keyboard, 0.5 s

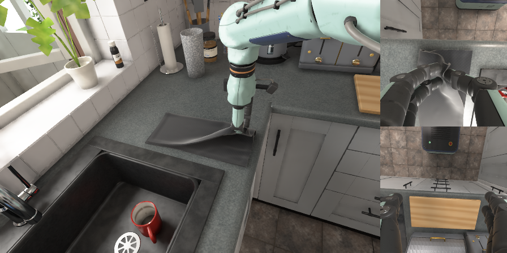R 698 190 350, 0 100 0, -91 0 41, 152, tips 0 -92 177, 15 90 178, -15 90 178. L 92 442 470, 0 100 1, -33 1 -95, 2, tips 0 12 177, 15 -12 178, -15 -12 178. Camera 1449, -9 67 74, 99 13 0

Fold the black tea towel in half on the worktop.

L> d15 r14 w33 e1 x2 thumb 0 -5 -1 index 0 3 -1 middle 0 4 0
